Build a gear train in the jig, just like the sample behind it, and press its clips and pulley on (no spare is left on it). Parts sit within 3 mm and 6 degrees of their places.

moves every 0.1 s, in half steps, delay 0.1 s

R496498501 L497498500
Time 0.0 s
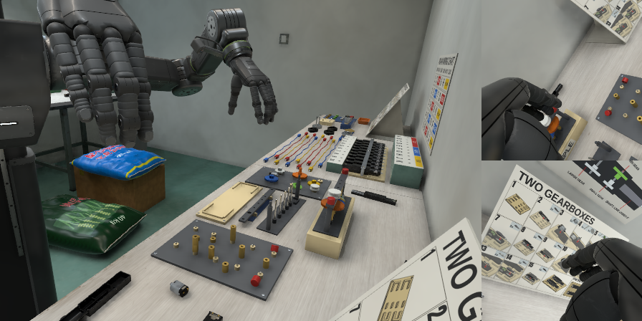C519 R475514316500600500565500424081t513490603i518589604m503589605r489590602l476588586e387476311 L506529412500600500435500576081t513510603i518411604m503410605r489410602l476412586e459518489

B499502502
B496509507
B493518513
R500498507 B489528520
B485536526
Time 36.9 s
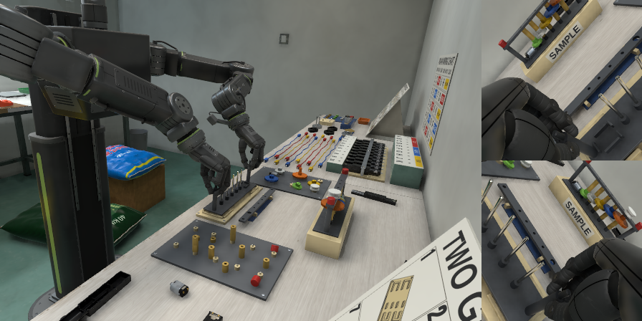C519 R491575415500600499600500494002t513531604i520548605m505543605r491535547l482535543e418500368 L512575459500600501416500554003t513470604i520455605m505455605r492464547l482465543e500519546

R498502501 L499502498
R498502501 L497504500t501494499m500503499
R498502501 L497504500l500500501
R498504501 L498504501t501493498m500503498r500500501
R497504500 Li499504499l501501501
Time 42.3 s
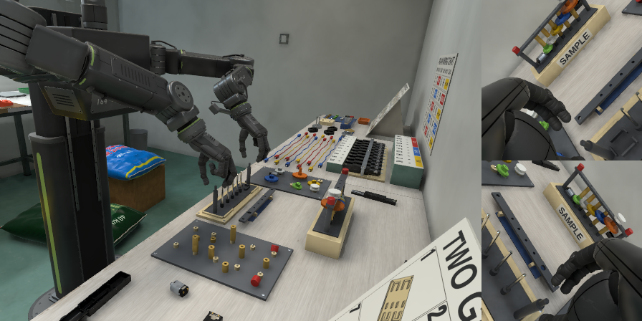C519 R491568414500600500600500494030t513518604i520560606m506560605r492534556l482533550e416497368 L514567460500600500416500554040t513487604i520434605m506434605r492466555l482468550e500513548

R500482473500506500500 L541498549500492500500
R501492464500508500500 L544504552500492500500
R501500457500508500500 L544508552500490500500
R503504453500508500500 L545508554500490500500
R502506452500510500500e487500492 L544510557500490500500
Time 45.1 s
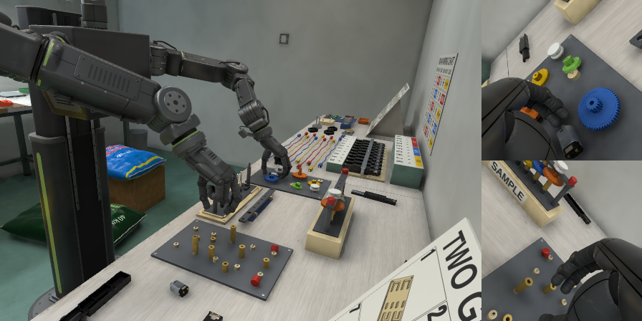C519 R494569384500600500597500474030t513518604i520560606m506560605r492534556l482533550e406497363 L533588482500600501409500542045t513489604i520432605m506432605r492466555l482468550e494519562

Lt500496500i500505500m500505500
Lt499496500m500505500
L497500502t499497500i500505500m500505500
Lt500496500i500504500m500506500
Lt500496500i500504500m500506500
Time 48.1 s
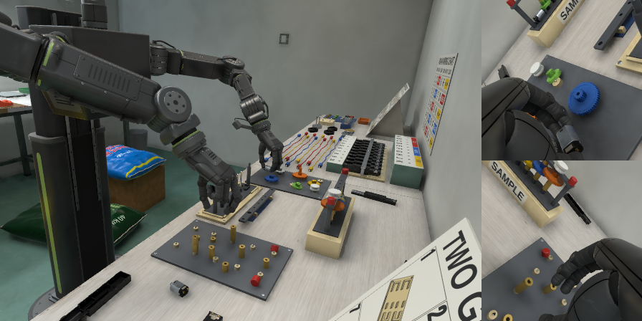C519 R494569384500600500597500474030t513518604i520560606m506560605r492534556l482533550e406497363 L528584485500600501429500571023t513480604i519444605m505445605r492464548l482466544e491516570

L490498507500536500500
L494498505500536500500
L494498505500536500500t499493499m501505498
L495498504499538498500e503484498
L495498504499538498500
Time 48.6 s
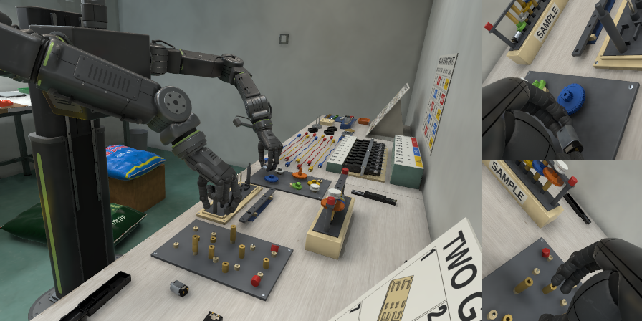C519 R494569384500600500597500474030t513518604i520560606m506560605r492534556l482533550e406497363 L527584486500600501449500586023t512480604i519444605m505445605r492464548l482466544e490514572

L496498505500540500500
L495498504500540500500
L495498504500540500500
L495498504500540500500
L495498504500540500500
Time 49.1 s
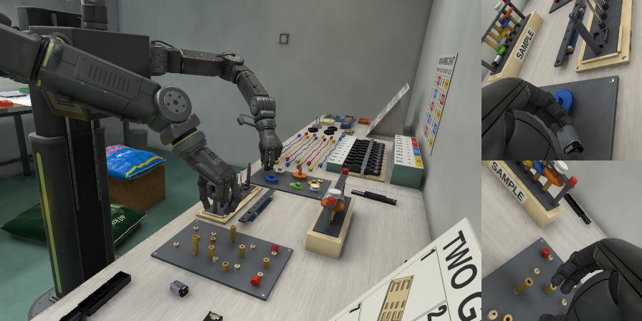C519 R494569384500600500597500474030t513518604i520560606m506560605r492534556l482533550e406497363 L526584487501600500473500596023t512480604i519444605m506445605r492464548l482466544e490512572

L495500504500540500500
L495500504500540500500
L495500504500540500500
L494500505500540500500
L494498505500540500500
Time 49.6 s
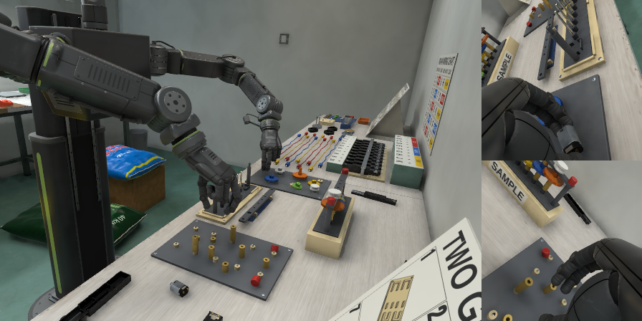C519 R494569384500600500597500474030t513518604i520560606m506560605r492534556l482533550e406497363 L525584488501600500499500600023t512480604i519444605m506445605r492464548l482466544e491514570

L495498504500538500500
L495498504500538500500
L497500502500538500500
L497500502500536500500e511504477
L495500504500534500500
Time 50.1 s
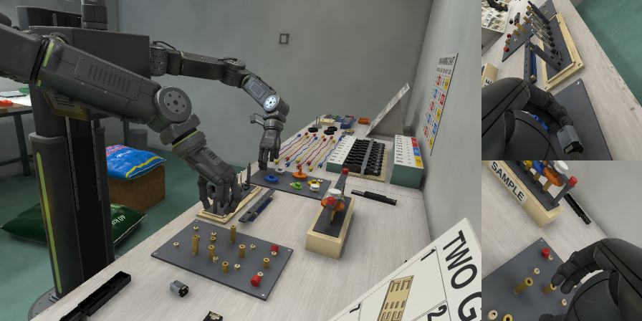C519 R494569384500600500597500474030t513518604i520560606m506560605r492534556l482533550e406497363 L525584488501600500525500597023t512480604i519444605m506445605r492464548l482466544e492517568

L495498504500530500500
L497498502500526500500
L496500501500522500500
L496506501500516500500
L496514501500510500500
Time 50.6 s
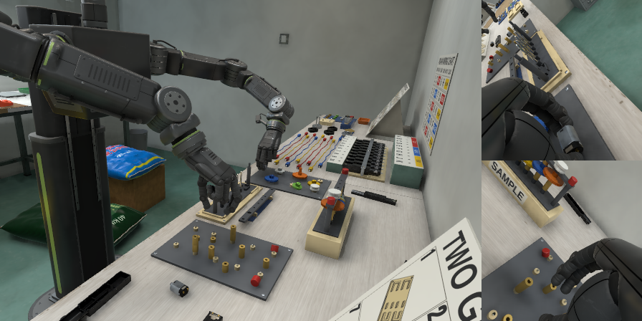C519 R494569384500600500597500474030t513518604i520560606m506560605r492534556l482533550e406497363 L524584489500600500542500591023t512480604i519444605m506445605r492464548l482466544e494517565

L497518500
L497516500
L497512500
hold
L498504501
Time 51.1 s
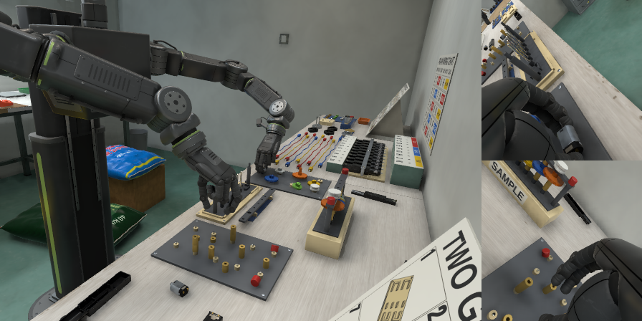C519 R494569384500600500597500474030t513518604i520560606m506560605r492534556l482533550e406497363 L524587489500600500545500589023t512480604i519444605m506445605r492464548l482466544e494519563

hold
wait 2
Lt500495499i500501500m500503499
Lt500498500m500501500
Lt500501500i500499500m500499500
Lt500501500i500499500m500499500
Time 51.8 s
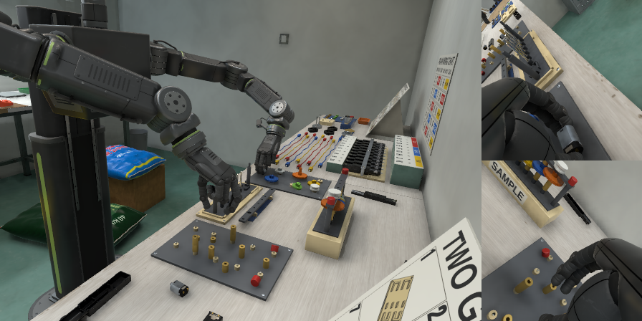C519 R494569384500600500597500474030t513518604i520560606m506560605r492534556l482533550e406497363 L524588489500600500545500589024t512480604i520444605m506444606r492464548l482466544e494519563

Lt500502500i500498500m500498500
Lt500503500i500497500m500498500
Lt500506500i500493500m500492500r500500501l500500501
Lt500504500i500491500m500490499r500502503
Li499492500m500490499r500501503l501501504
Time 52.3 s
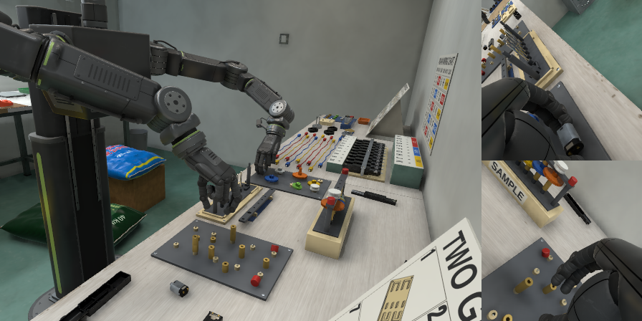C519 R494569384500600500597500474030t513518604i520560606m506560605r492534556l482533550e406497363 L524588489500600500545500589032t512484604i520440605m505441606r492464549l482466544e494519563

Li499494500m500493499
Lt501501500r500501503l500500503
L497494500i500499500l500500501
L498488501i500501500m500500501r500501503l500500501
L498478501i500502500m500501500r500500502l501501502
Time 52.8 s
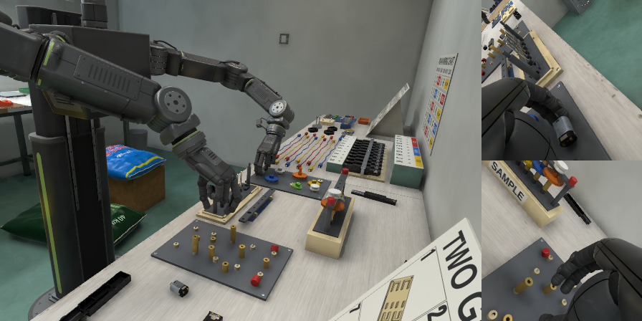C519 R494569384500600500597500474030t513518604i520560606m506560605r492534556l482533550e406497363 L524588489500600500545500589044t513487604i520430605m505430604r492466553l482467548e494519563

L498468501m500502500l500500501
L498462501502498499500i500502500m500503500l500500501
L498462501500494497500i500502500
L498472501501486494500i500502500m500503500
L497484500502478493500i500502500m500502500
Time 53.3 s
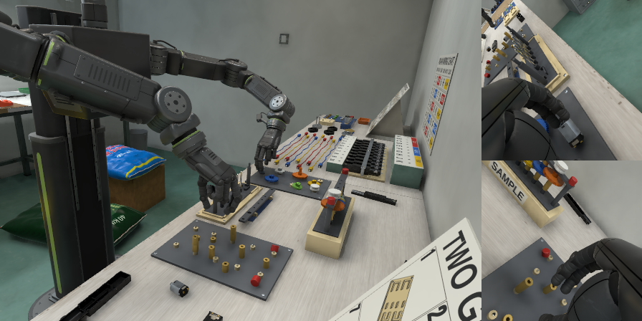C519 R494569384500600500597500474030t513518604i520560606m506560605r492534556l482533550e406497363 L524583489501600500544499590042t513487604i520433605m505433605r492466555l482467550e494517565

L497492500503470490500e493482518
L497496500505466489500
L497498500505460486500
L494498499504458485500
L494498499504456485500i500499500
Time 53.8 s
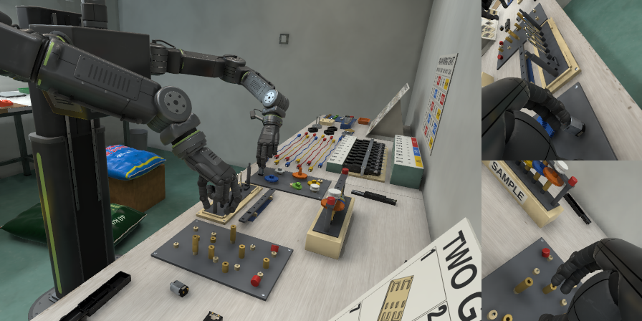C519 R494569384500600500597500474030t513518604i520560606m506560605r492534556l482533550e406497363 L524581489507600504527495596040t513487604i520435605m505435605r492466555l482467550e492514568

L494500499504454485500
R500500500 L496500498504454485500
L498502497505454484500
L498502497505454484500e502490499
L498504497505452484500e504494495
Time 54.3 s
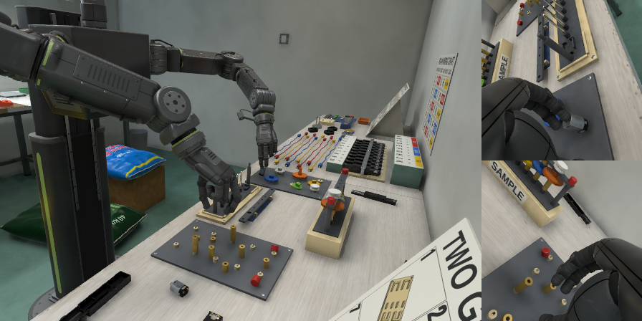C519 R494569384500600500597500474030t513518604i520560606m506560605r492534556l482533550e406497363 L524580489515598510496491599040t513487604i520435605m505435605r492466555l482467550e490511572

L497506500505452484500i500499501
L497506500505452484500i500499501
L500506500507452482500i500500501
L500506500507450482500
L500506500507450482500
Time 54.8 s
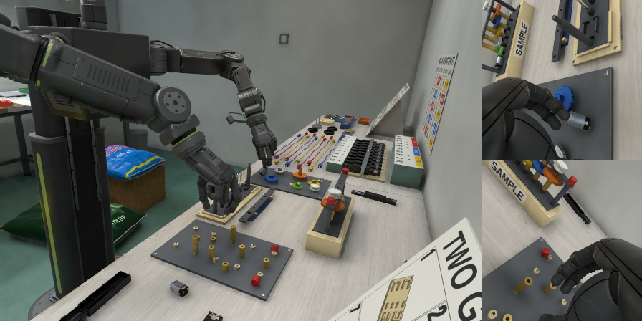C519 R494569384500600500597500474030t513518604i520560606m506560605r492534556l482533550e406497363 L524580488520596518465490593041t513487604i520432606m505435605r492466555l482467550e491511571

L498504501507450482500i501503500
L497502500505452484500i501503500
L499502498505452484500i501503500
L499500498505454484500
L499500498507454485500i500502500e523508446
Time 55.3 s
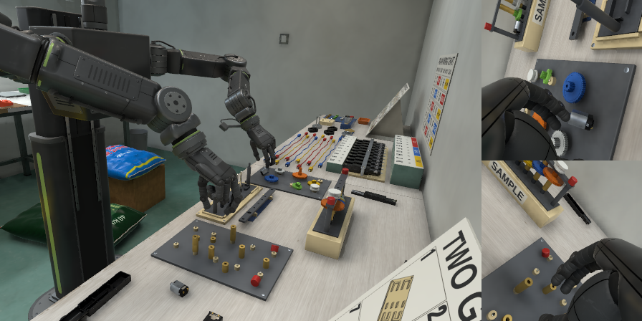C519 R494569384500600500597500474030t513518604i520560606m506560605r492534556l482533550e406497363 L524580488523593528436493576040t513487604i520434606m505435605r492466555l482467550e493514566

L499500498507456485500e525498442
L496502498507458485500e528474430
L498500497505462486500e531444420
Re504498502 L499500498506466488500i500499499e528424413
L500510500506472491500e522438425
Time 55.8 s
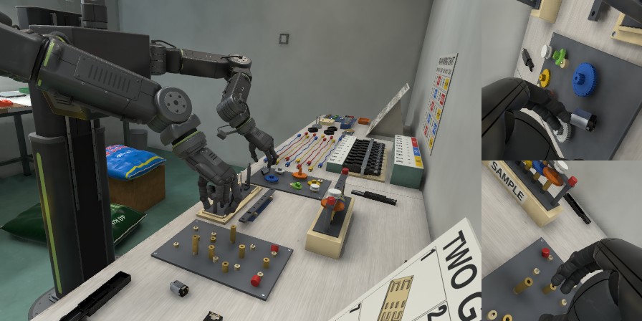C519 R494569384500600500597500474030t513518604i520560606m506560605r492534556l482533550e406497363 L524581488522590538416497555039t513487604i520436606m505435605r492466555l482467550e498512555

L501518502504480492500e513466441
L500528503e508488457
L500534503e506498468
L498530504e505502479
Re503502500 L498524501
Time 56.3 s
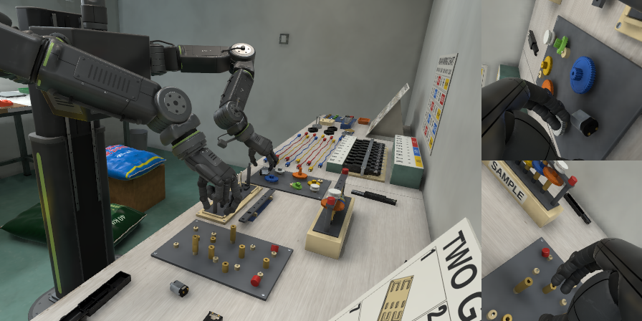C519 R494569384500600500597500474030t513518604i520560606m506560605r492534556l482533550e406497363 L524584488521588543410500543040t513487604i520435605m505435605r492466555l482467550e501505544

hold
hold
L498500501
Li500499501
hold
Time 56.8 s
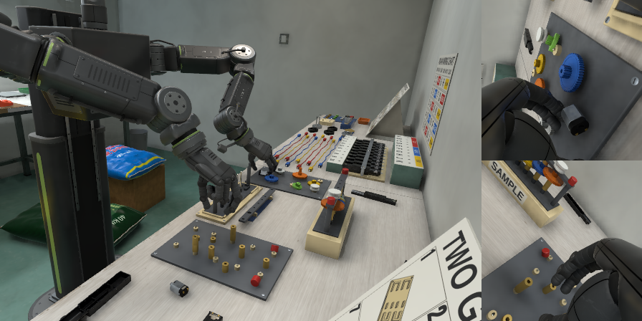C519 R494569384500600500597500474030t513518604i520560606m506560605r492534556l482533550e406497363 L524587488521588543410501543040t513487604i519435605m505435605r492466555l482467550e501506543

Li501499501
hold
L500498503
L500494503
L500484503e500484500
L500476503
L497470502
L494470502
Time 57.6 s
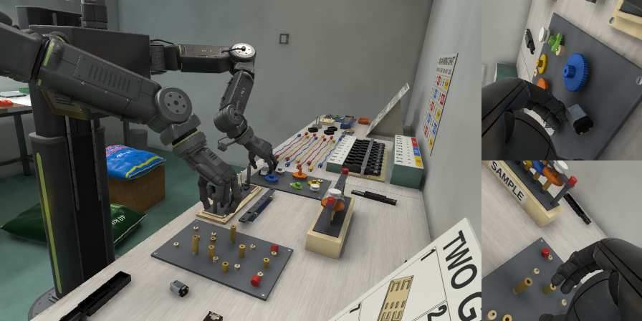C519 R494569384500600500597500474030t513518604i520560606m506560605r492534556l482533550e406497363 L524586488521588543410500543040t513487604i520434606m505435605r492466555l482467550e501504543

L488476501
L482482503e498482494
L477490502e499478486
L474494502e500474480
L476498501e501480482
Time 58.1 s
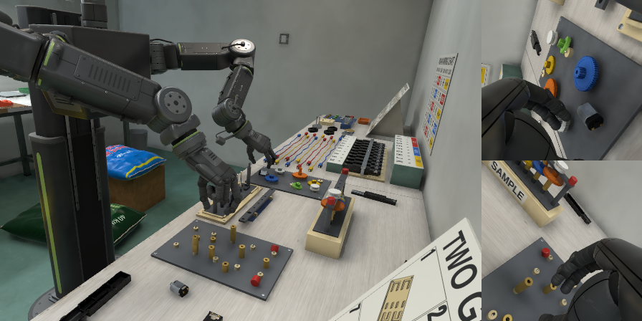C519 R494569384500600500597500474030t513518604i520560606m506560605r492534556l482533550e406497363 L522582488521588542410501543040t513487604i520434606m505435605r492466555l482467550e501501544

L484502502e501490484
hold
L496502501
hold
hold
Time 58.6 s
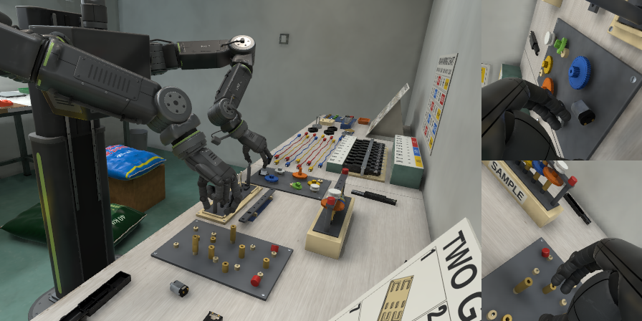C519 R494569384500600500597500474030t513518604i520560606m506560605r492534556l482533550e406497363 L519582488521588543410500543040t513487604i520434606m505435605r492466555l482467550e501499541

hold
L498502501
hold
L498504501
L498504501
L498504501
L498504501
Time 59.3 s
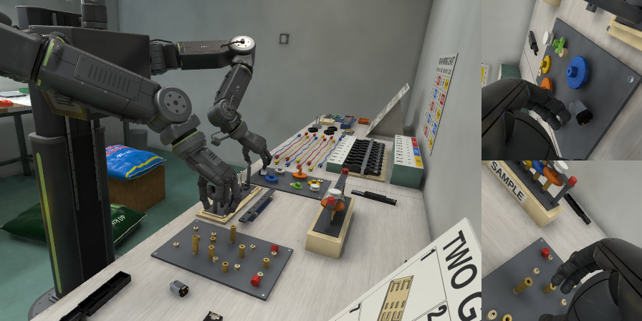C519 R494569384500600500597500474030t513518604i520560606m506560605r492534556l482533550e406497363 L519583488521588543410500543040t513487604i520434606m505435605r492466555l482467550e501499541

hold
hold
L497500500
L496500498i499500499
L496500495
L496500495
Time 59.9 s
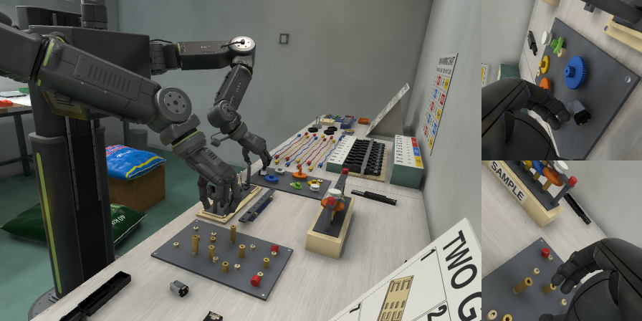C519 R494569384500600500597500474030t513518604i520560606m506560605r492534556l482533550e406497363 L519583488521588543410500543040t513487604i520434605m505435605r492466555l482467550e501500540

L495500494
L495500494
L495500494
L497500492i501500501
hold
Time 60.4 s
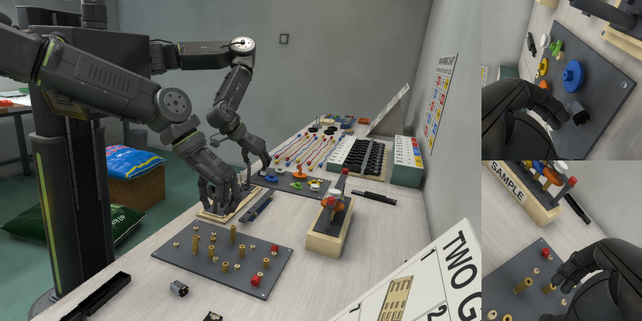C519 R494569384500600500597500474030t513518604i520560606m506560605r492534556l482533550e406497363 L519583487521588543410500543040t513487604i519434605m505435605r492466555l482467550e501500539

L497500492
hold
L495498494
L495500494
L495500494
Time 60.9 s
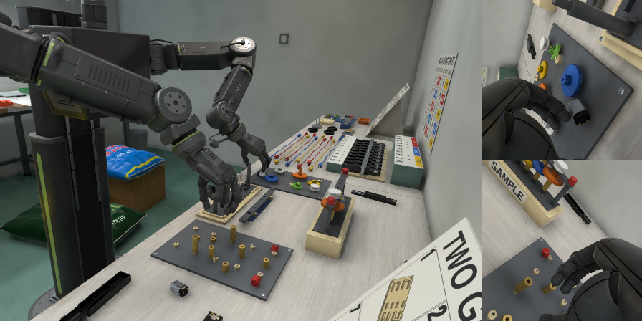C519 R494569384500600500597500474030t513518604i520560606m506560605r492534556l482533550e406497363 L518583485521588543410500543040t513487604i520434606m505435605r492466555l482467550e502500538

L497500492i500500499
L497500492
L495502494
L496502495
L496502495
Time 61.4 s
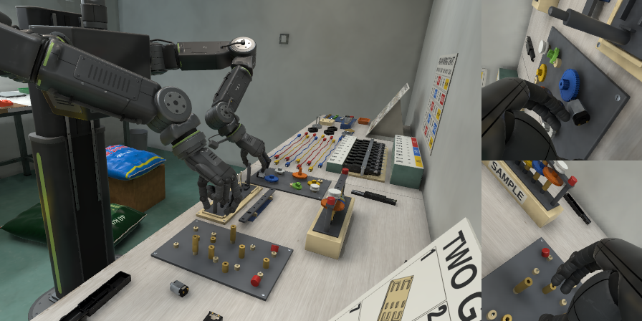C519 R494569384500600500597500474030t513518604i520560606m506560605r492534556l482533550e406497363 L518584484521588543410500543040t513487604i520435605m505435605r492466555l482467550e502500536

L496502495
L495502494i500499501
L495500494
L495500494
L497500492
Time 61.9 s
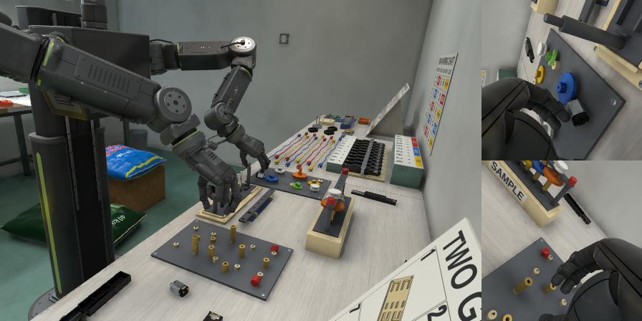C519 R494569384500600500597500474030t513518604i520560606m506560605r492534556l482533550e406497363 L517584483521588543410501543040t513487604i519435605m505435605r492466555l482467550e502500534

L497502492
Li501499500
L496500495
hold
Li502498500
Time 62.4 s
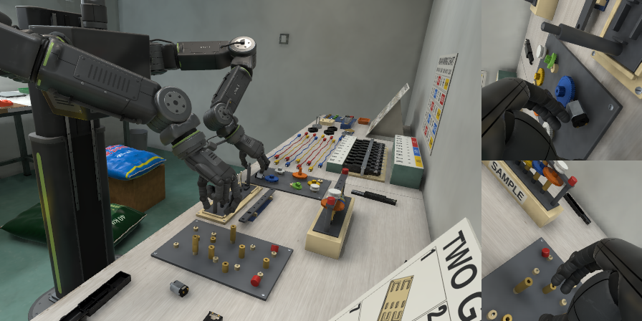C519 R494569384500600500597500474030t513518604i520560606m506560605r492534556l482533550e406497363 L517584481521588543410501543040t513487604i519435605m505435605r492466555l482467550e502500532

hold
hold
Li501498500e498490491
hold
L497500502i501498500
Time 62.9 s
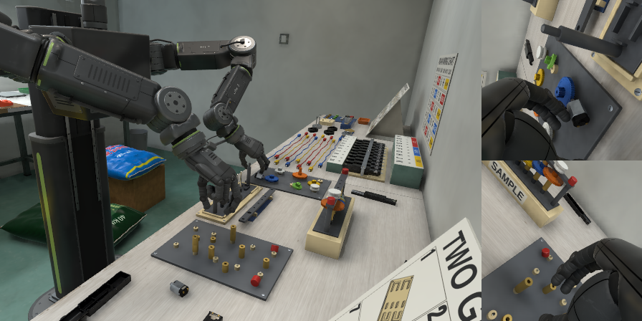C519 R494569384500600500597500474030t513518604i520560606m506560605r492534556l482533550e406497363 L517584481521588543410501543040t513487604i520435605m505435605r492466555l482467550e502500532

L495500504
L494500505i501498500
L492500503
L491500504
hold
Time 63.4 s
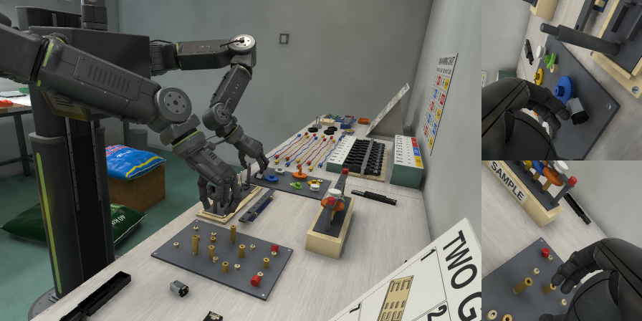C519 R494569384500600500597500474030t513518604i520560606m506560605r492534556l482533550e406497363 L516584481521588543410501543041t513487604i520433605m505435605r492466555l482467550e502498531

L491498504i500500501
L491500504i500501501
hold
L492500503i500503500
hold
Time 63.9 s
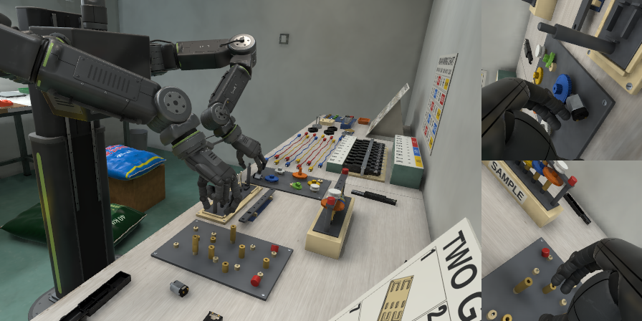C519 R494569384500600500597500474030t513518604i520560606m506560605r492534556l482533550e406497363 L515584482521588543410501543041t513487604i520433606m505435605r492466555l482467550e502498531

hold
hold
hold
L498496501
L498492501e498486494
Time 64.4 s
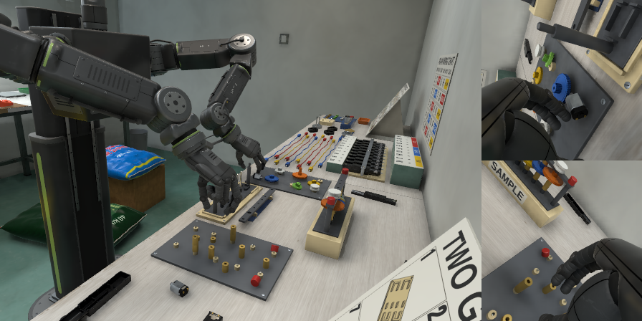C519 R494569384500600500597500474030t513518604i520560606m506560605r492534556l482533550e406497363 L514584482521588543410500543040t513487604i520434606m505435605r492466555l482467550e502498531

L498490501e497482492
L497488500e497482492
L496490498e498486491
L494490495e497490490
L494492492e499492488
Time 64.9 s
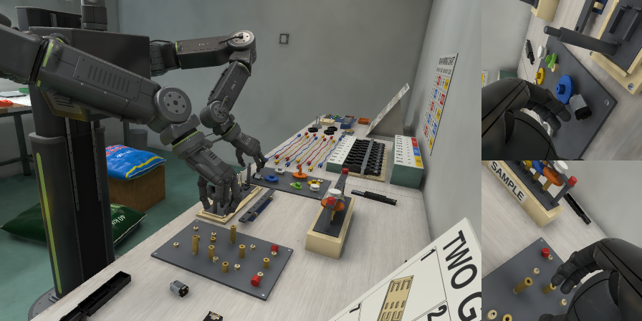C519 R494569384500600500597500474030t513518604i520560606m506560605r492534556l482533550e406497363 L514583482521588543410500543040t513487604i520434606m505435605r492466555l482467550e501495530

L494496492e499496488
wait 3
L498498501
hold
hold
L498498501497500502500
L498500501495500504500
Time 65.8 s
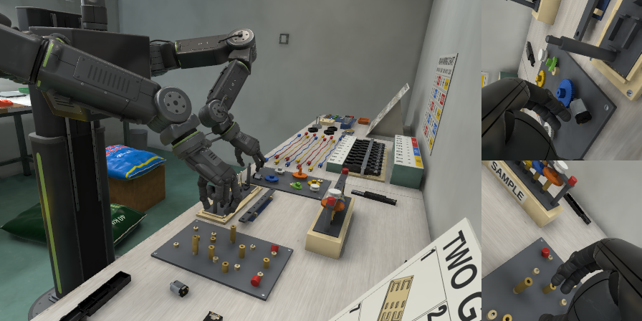C519 R494569384500600500597500474030t513518604i520560606m506560605r492534556l482533550e406497363 L513582480521588543410500543040t513487604i520434606m505435605r492466555l482467550e501494528

L501500502489502505500
L503500500486504508500
L503500500482504509500
L504500499482504509500
L504500499480504510500
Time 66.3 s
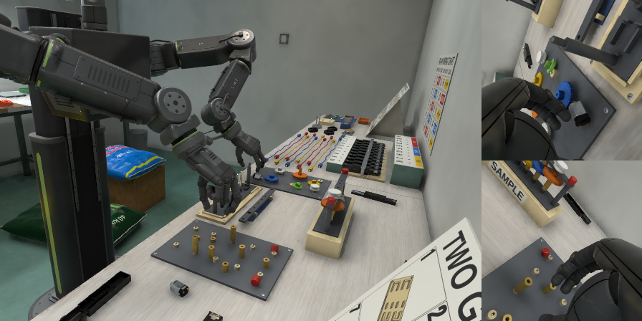C519 R494569384500600500597500474030t513518604i520560606m506560605r492534556l482533550e406497363 L514582480518591537410500544040t513487604i520434606m505435605r492466555l482467550e501494532

L504500499482504509500
L503502500484504509500
hold
L501502502
hold
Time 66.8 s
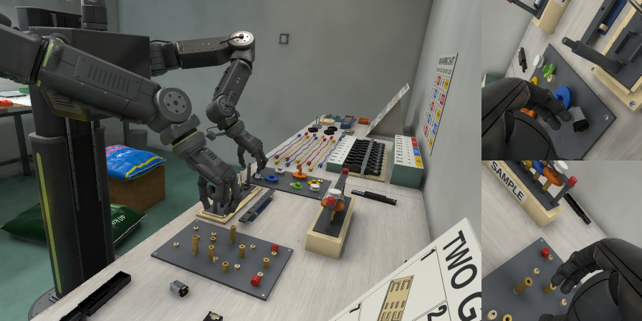C519 R494569384500600500597500474030t513518604i520560606m506560605r492534556l482533550e406497363 L514583479513596526412500547040t513487604i520434606m505435605r492466555l482467550e501495539

L498500501498500501500
hold
hold
L498500501
hold
hold
Li499500499
hold
L500500500
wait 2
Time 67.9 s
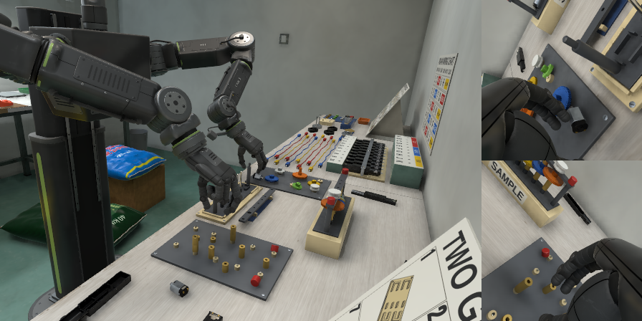C519 R494569384500600500597500474030t513518604i520560606m506560605r492534556l482533550e406497363 L515583479512596525412499547040t513487604i519435605m505435605r492466555l482467550e501496540

hold
hold
L498500501
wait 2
L498502501
hold
Li501500501
L495502504
L494500505
L492502506500500500500
L492502506i501500500
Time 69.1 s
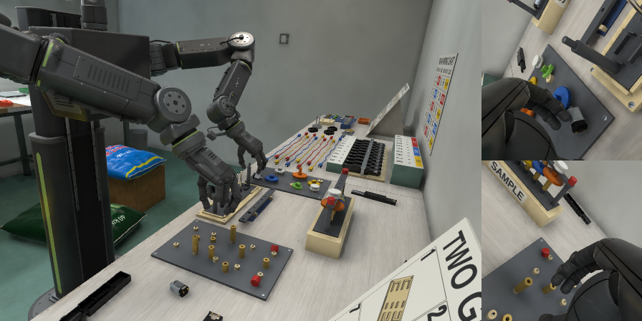C519 R494569384500600500597500474030t513518604i520560606m506560605r492534556l482533550e406497363 L514583479513596524412500547040t513487604i520434606m505435605r492466555l482467550e501496540

L490500507
L490500507
L490500507i500502500
L492500506i500503500
L492500506
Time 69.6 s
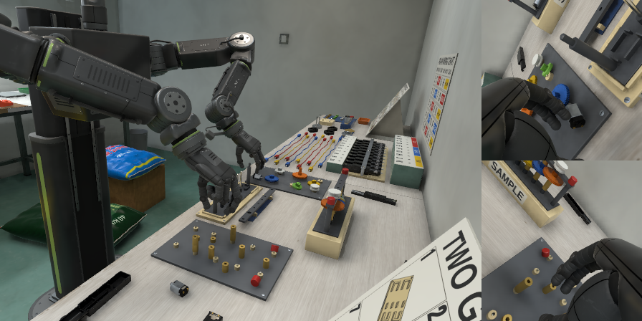C519 R494569384500600500597500474030t513518604i520560606m506560605r492534556l482533550e406497363 L513583480513596524412500547041t513487604i520433606m505435605r492466555l482467550e501496541

L492500506
hold
hold
Li500502499
hold
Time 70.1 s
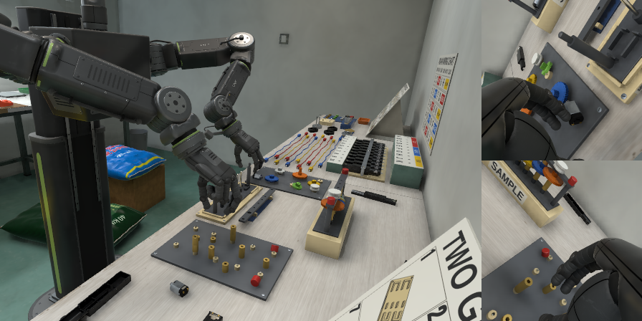C519 R494569384500600500597500474030t513518604i520560606m506560605r492534556l482533550e406497363 L512583481513596524412500547040t513487604i520434606m505435605r492466555l482467550e501496541

hold
L498500501i500499500
L498498501
L498494501
L498492501i500499501
L498490501497500502500
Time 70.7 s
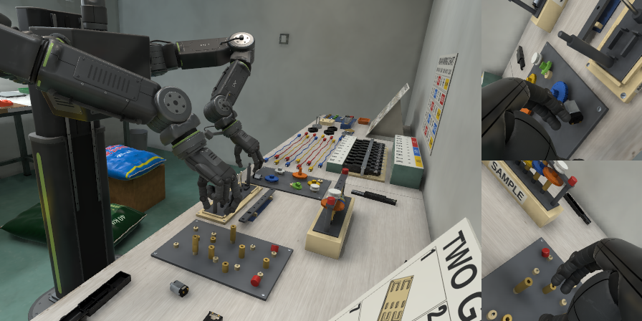C519 R494569384500600500597500474030t513518604i520560606m506560605r492534556l482533550e406497363 L512583481513596525412500547040t513487604i520435605m505435605r492466555l482467550e501496541

L500490500492502503500
L500494497486502508500
L500496497483504510500e495518544
L503498498479504513500e491530556
L503498498478504514500e489540563
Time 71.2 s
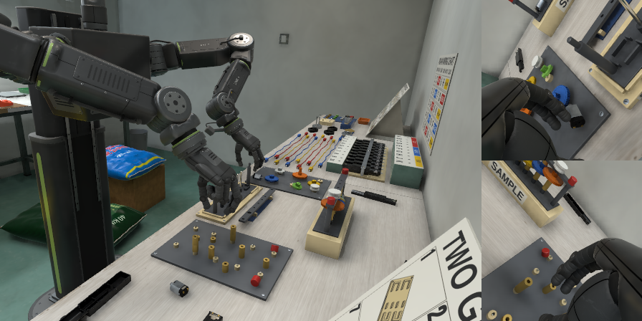C519 R494569384500600500597500474030t513518604i520560606m506560605r492534556l482533550e406497363 L512582480509598518412499548040t513487604i520435606m505435605r492466555l482467550e500496545

L503498498477504512500e487544564
L503498498477504512500e485546561
L504498499477504512500e483544557
L504500499477504512500
L504500499477504512500
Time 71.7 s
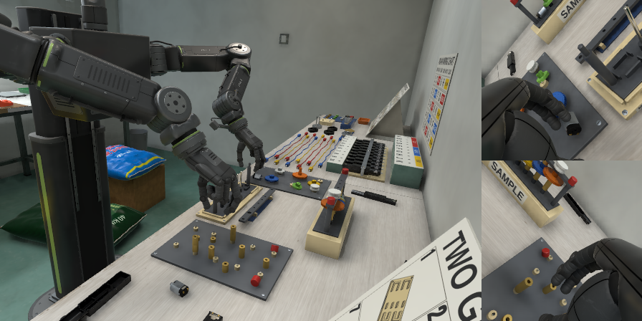C519 R494569384500600500597500474030t513518604i520560606m506560605r492534556l482533550e406497363 L513582479501600503414499550040t513487604i520435606m505435605r492466555l482467550e497504557

L504500499477502512500
L504500499477502512500
L503500498479504513500
L502500499481504511500
L503498498484502509500
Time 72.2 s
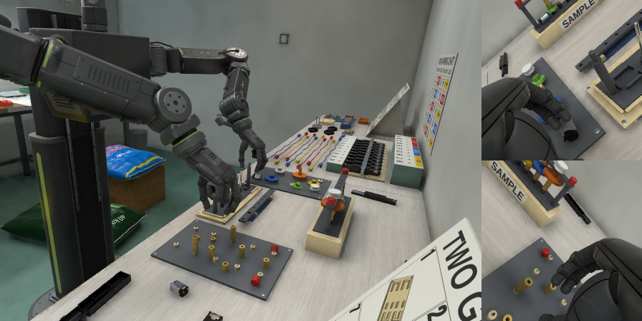C519 R494569384500600500597500474030t513518604i520560606m506560605r492534556l482533550e406498363 L513582478493599489415500552040t513487604i520435606m505435605r492466555l482467550e494508565

L502502499489502505500
L500506500
hold
L498504501498500501500
hold
